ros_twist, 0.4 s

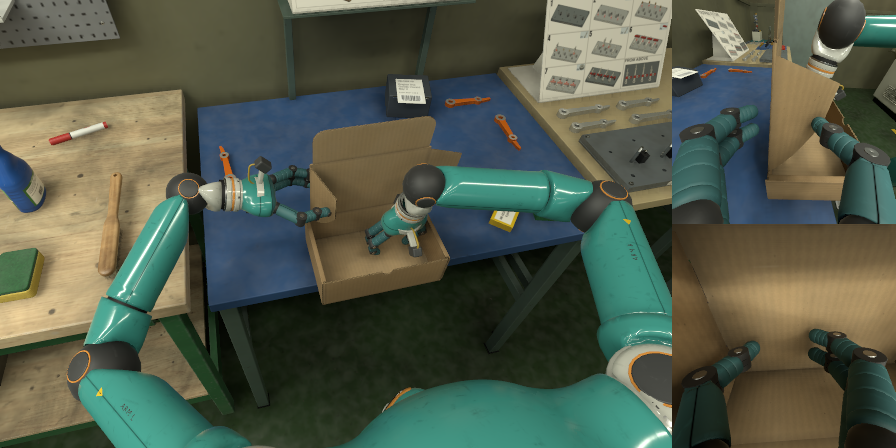R 520 -80 871, 22 4 -97, -4 100 4, 54, tips 0 -36 146, 12 35 147, -12 35 146. L 558 73 1013, 0 -97 -25, -100 0 0, 58, tips 0 39 145, 12 -36 147, -12 -36 146. Base. Camera 24 181 1608, 60 -17 -78, -23 -97 3

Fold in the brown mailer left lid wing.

right_twist: {linear: {x: 0.000, y: 0.000, z: 0.000}, angular: {x: 0.00, y: 0.00, z: 0.00}}
right_gripper: {position: 0.064}
right_thumb: {thumb_x: 0.000, thumb_y: -0.003, thumb_z: 0.001}
right_index: {index_x: 0.000, index_y: 0.000, index_z: 0.000}
right_middle: {middle_x: 0.000, middle_y: 0.000, middle_z: 0.000}
left_twist: {linear: {x: 0.006, y: -0.013, z: 0.000}, angular: {x: -0.01, y: 0.00, z: 0.00}}
left_gripper: {position: 0.057}
left_thumb: {thumb_x: 0.000, thumb_y: -0.004, thumb_z: 0.002}
left_index: {index_x: 0.000, index_y: 0.000, index_z: 0.000}
left_middle: {middle_x: 0.000, middle_y: 0.000, middle_z: 0.000}
cmd_vel: {linear: {x: 0.000, y: 0.000}, angular: {z: 0.000}}
